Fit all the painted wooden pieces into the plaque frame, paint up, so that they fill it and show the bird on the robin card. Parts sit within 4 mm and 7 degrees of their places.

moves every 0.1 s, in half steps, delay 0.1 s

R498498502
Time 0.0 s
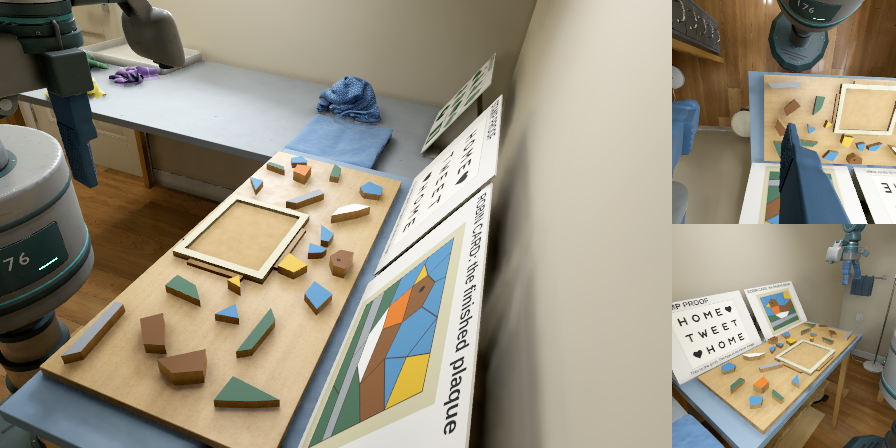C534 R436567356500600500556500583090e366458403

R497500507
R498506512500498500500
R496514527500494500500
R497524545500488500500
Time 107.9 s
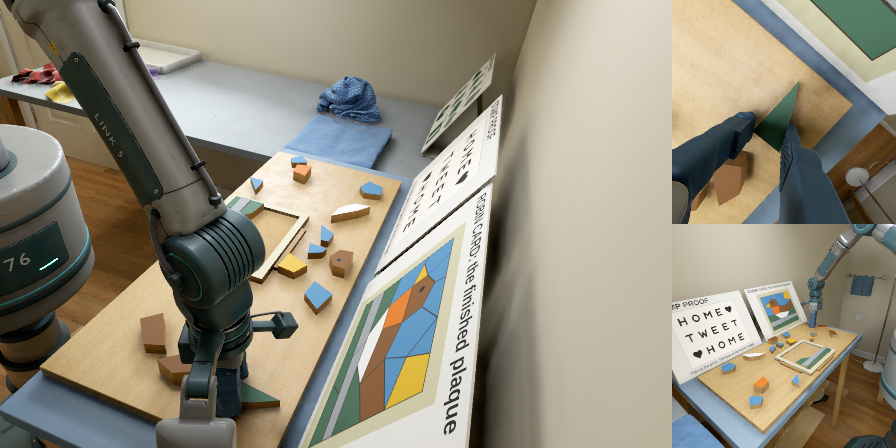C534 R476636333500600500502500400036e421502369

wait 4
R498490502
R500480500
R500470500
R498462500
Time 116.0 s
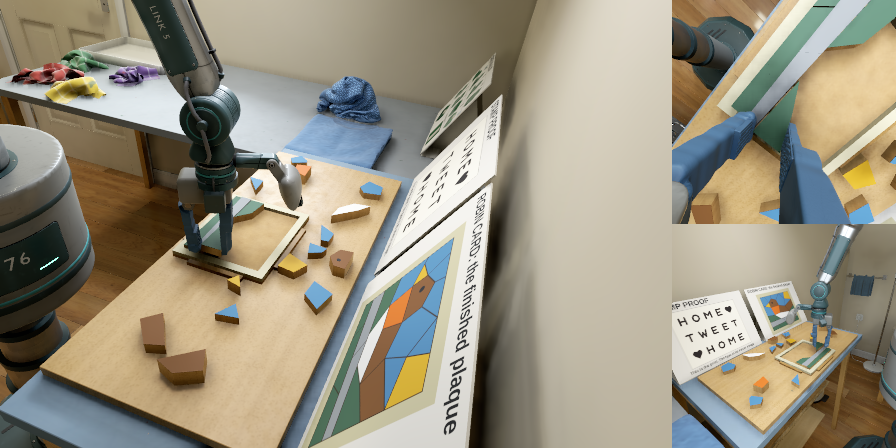C534 R459631408500600500599500511035e416481411

hold
hold
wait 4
R496496503
hold
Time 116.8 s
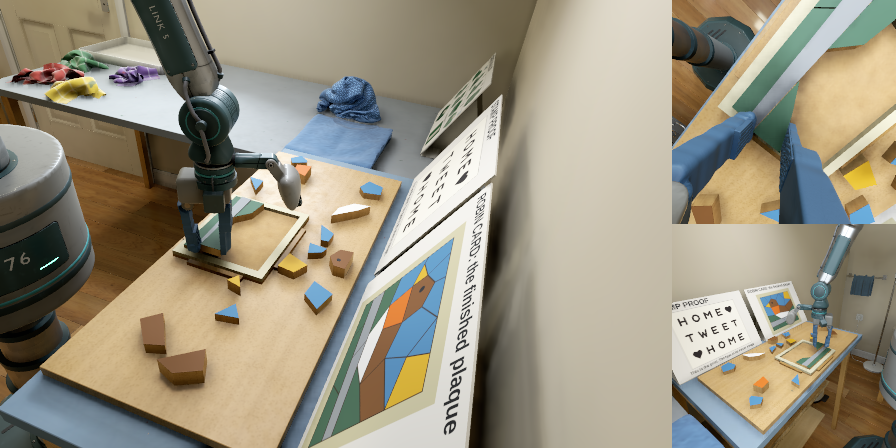C534 R459631408500600500599500511035e416481411

hold
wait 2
R498498502
hold
hold
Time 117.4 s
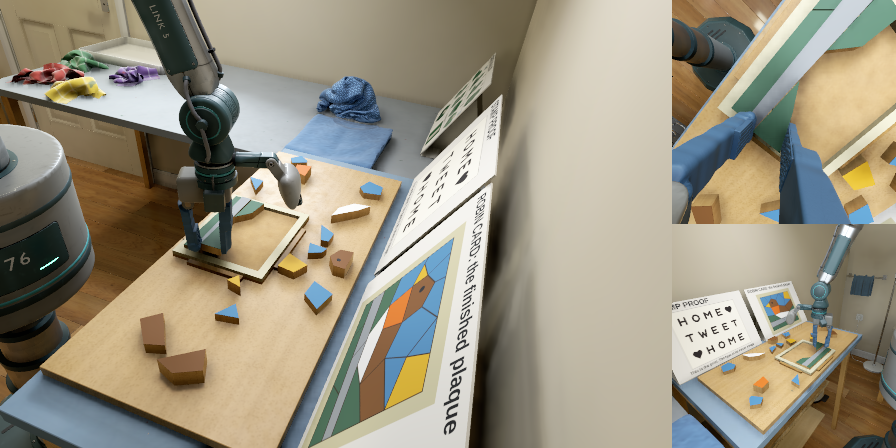C534 R459631409500600500599500511035e416481411

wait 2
R498496500500500498515
R498496500500500498505
R496498501500500500500
R496498499
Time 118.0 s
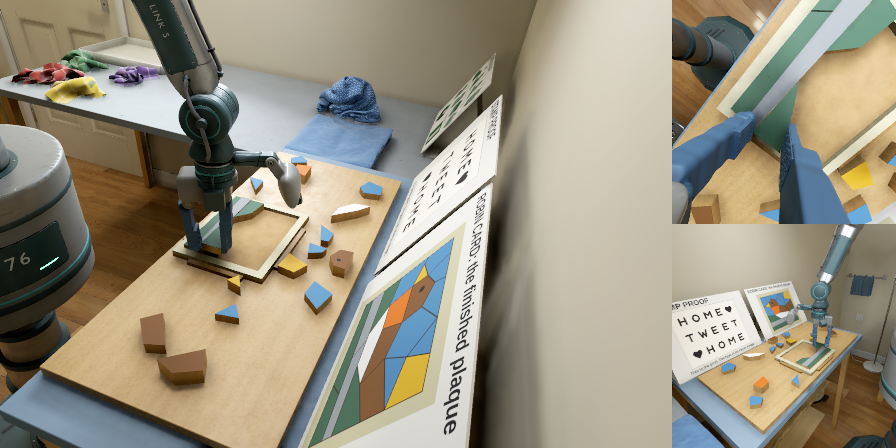C534 R459631409501600500599499511040e415481411

hold
R498496500
R500494500
R500492500
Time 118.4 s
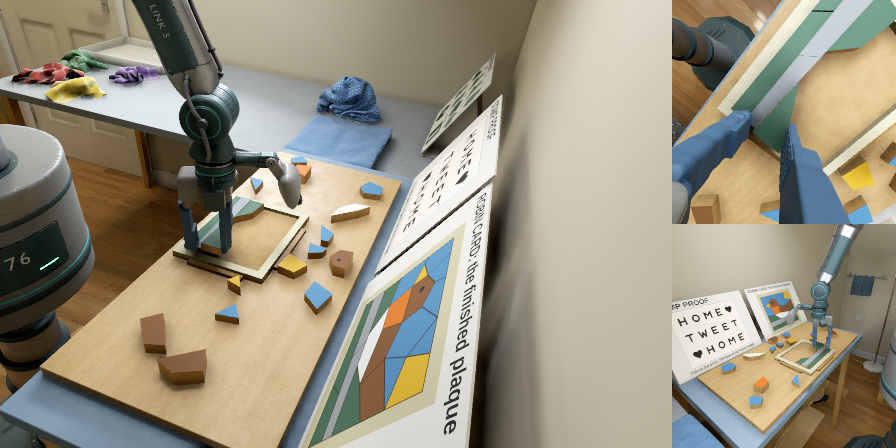C534 R459631409500600500599500511041e415481411

R500486500
R500480500
R498476498
R498478498
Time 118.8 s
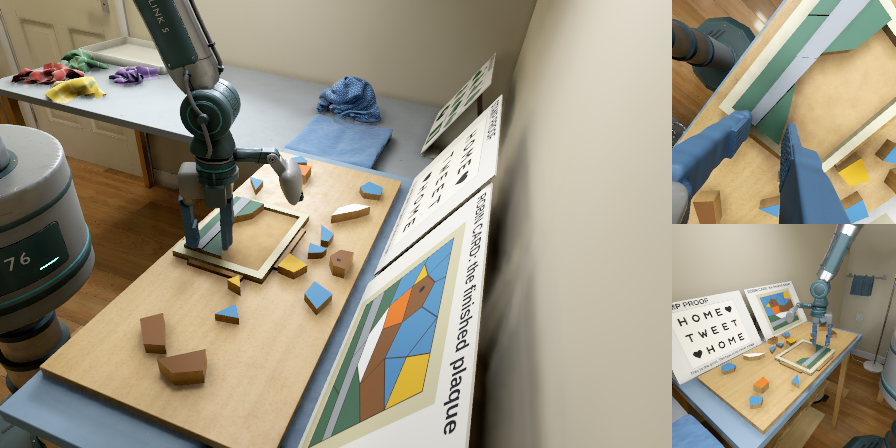C534 R459628409500600500599500511041e413479411

R498484498
hold
R496496499
hold
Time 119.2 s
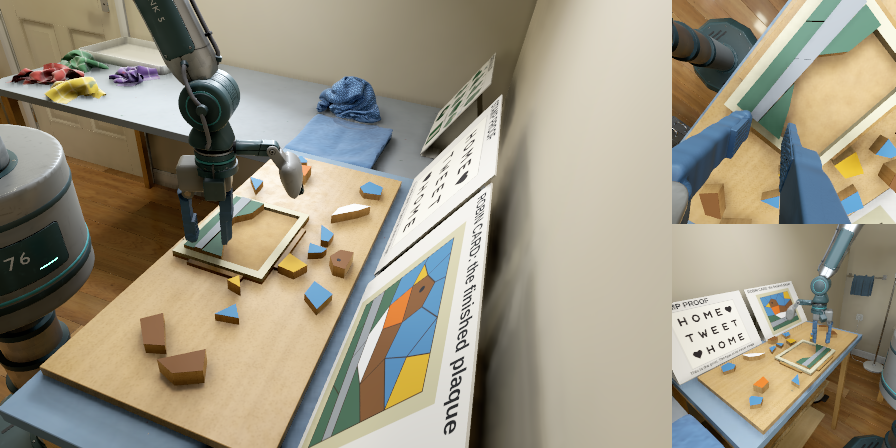C534 R459626409500600500599500511041e412478411

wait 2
R498490500500500500511
R496484501500498500500
R498482500500496500500
R500486498500492500500
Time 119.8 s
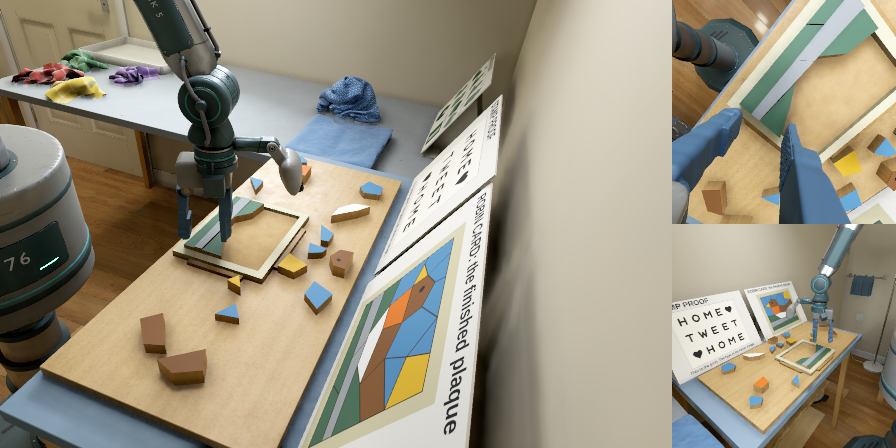C534 R459624409500600500599500512052e411477411

R505490495500488500500
R507494495500484500500
R509498495500480500500
R511498492500474500500
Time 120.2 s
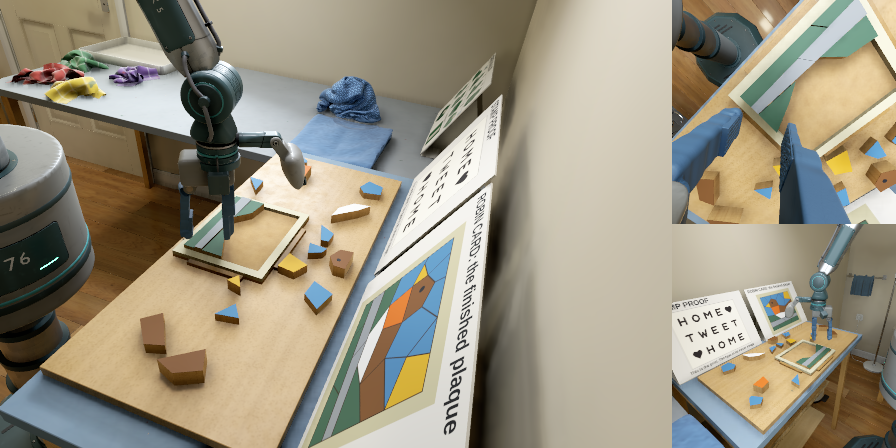C534 R461622408500600500597500523052e410477411

R517498489500468500500
R520498487500464498500
R520498487500460498500
R518498487500458500500
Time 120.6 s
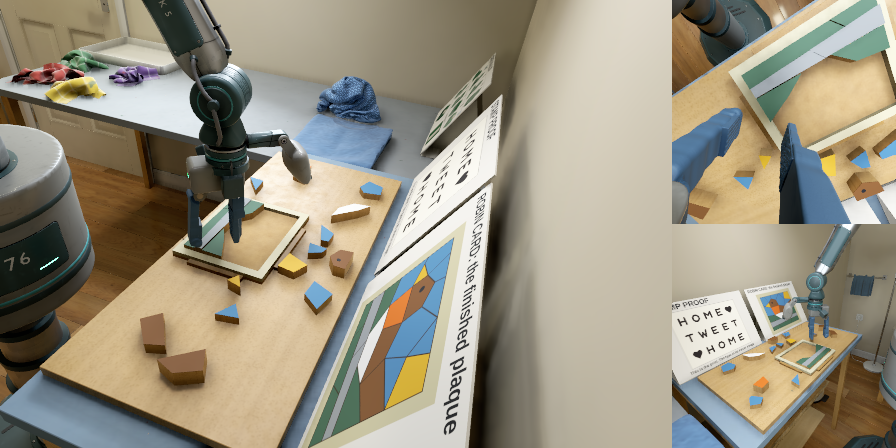C534 R465623406500600500588500548052e412479410

R519498489500456500500
R521498489500456500500
R523496489500456500500
R522496487500456500500
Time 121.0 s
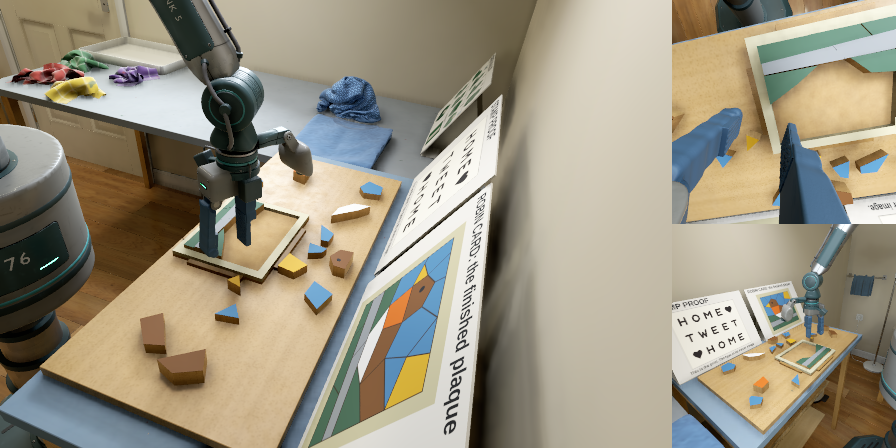C534 R470623403500600500568500573052e415481408

R522496487500454500500
R522496487500454500500
R522496487500456500500
R522496487500456498500
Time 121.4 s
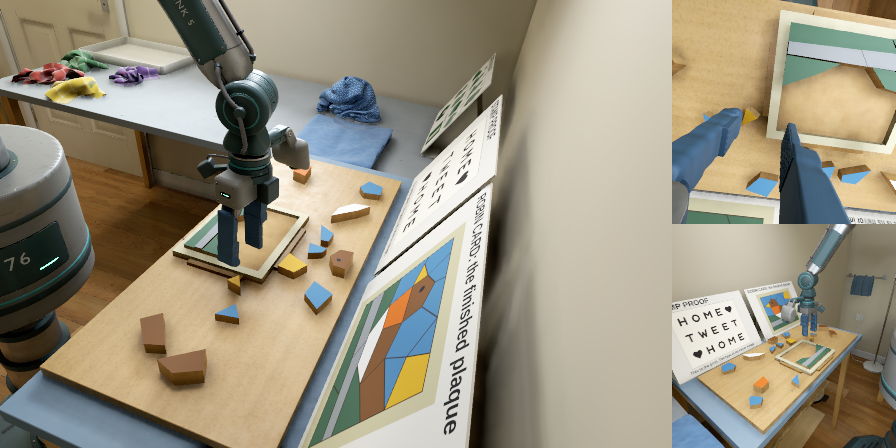C534 R475622400500600500540500592052e417483407

R522498487500456500500
R523496489500456500500
R523496489500454500500
R520496487500454500500
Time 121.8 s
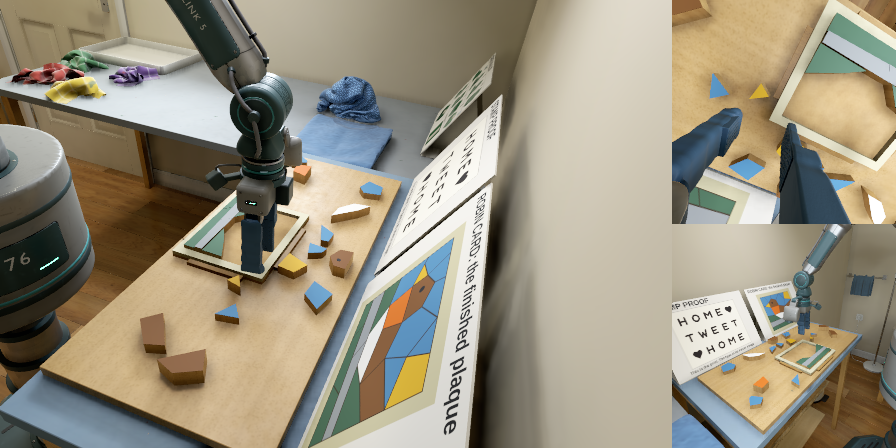C534 R481622398500600500508500600052e419485406

R522496487500456500500
R524498486500456498500
R522498487500456498500
R520498485500456500500
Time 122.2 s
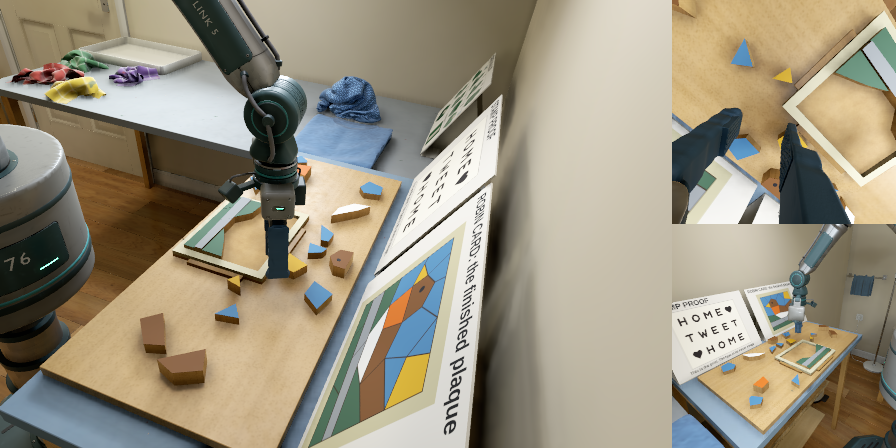C534 R486622395500600500475500597052e421487404

R520496487500454500500
R522496487500454500500
R523498489500456500500
R524498486500456500500
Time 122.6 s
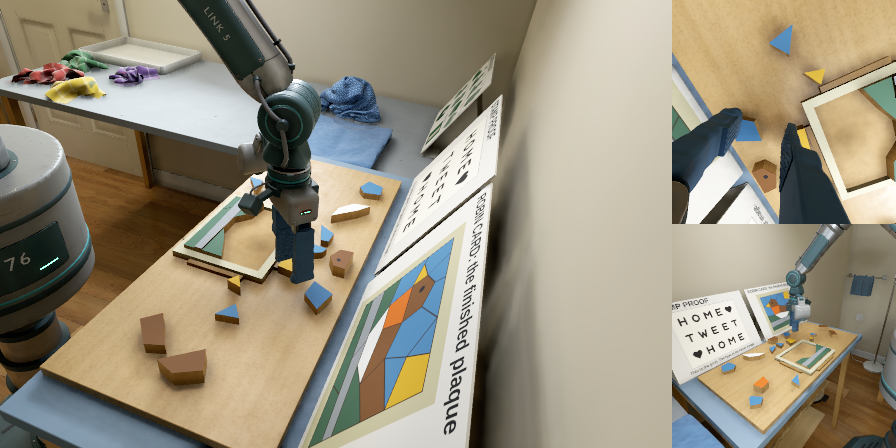C534 R490622393500600500448500585052e423489403

R522498487500458500500
R520498487500460498500
R517500489500462498500
R515498492500466500500
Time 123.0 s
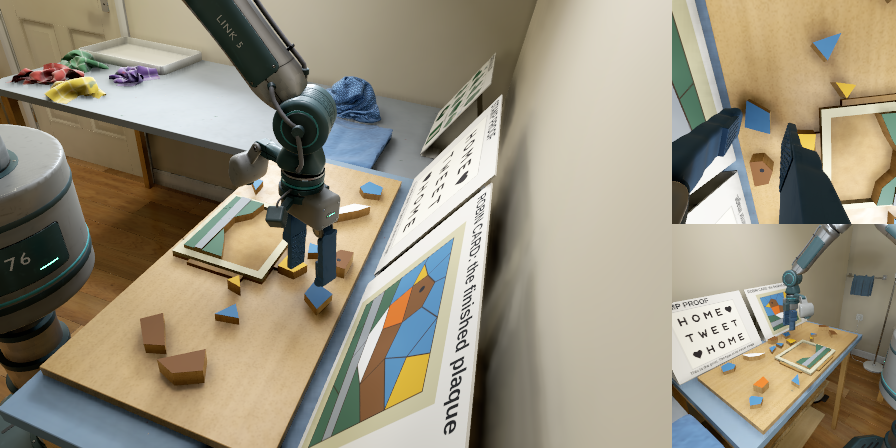C534 R496623390500600500422500563052e426493401

R513498492498472500500
R511500490498478498500
R505506493500484498500
R503510495500488500500
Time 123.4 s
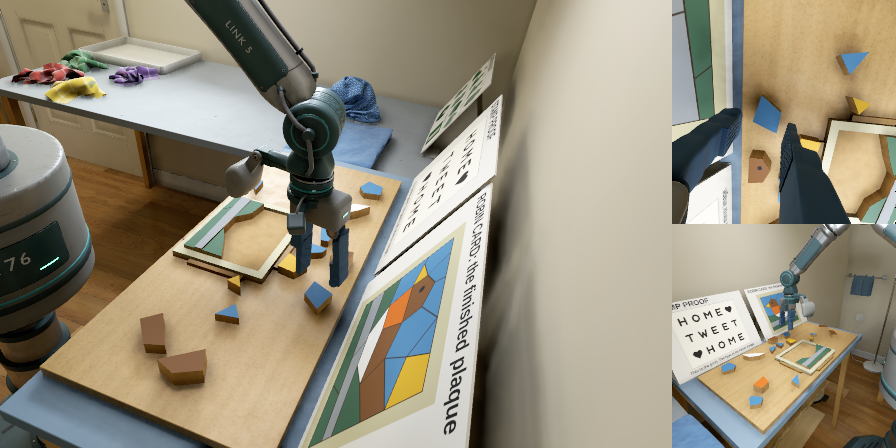C534 R498623388500600500413500549052e427495401

R502516498500492500500
R500520500
R496520501500498500500
R496516501
